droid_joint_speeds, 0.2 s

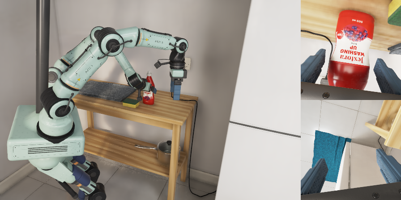R joints -20 28 -21 66 -10 79 22, 452 -212 992, 0 0 -100, 34 94 0, 94. L joints -21 38 -6 108 76 -62 -42, 480 198 862, 59 60 -54, -71 71 1, 94. Torso joints 280. Camera -43 -1098 1372, 36 85 -38, 93 -38 3

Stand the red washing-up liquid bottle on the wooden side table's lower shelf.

[0.00, 0.00, 0.00, 0.00, 0.00, 0.00, 0.00, 0.00, 0.11, 0.04, -0.04, -0.16, -0.05, 0.13, -0.05, 0.00, 0.000]
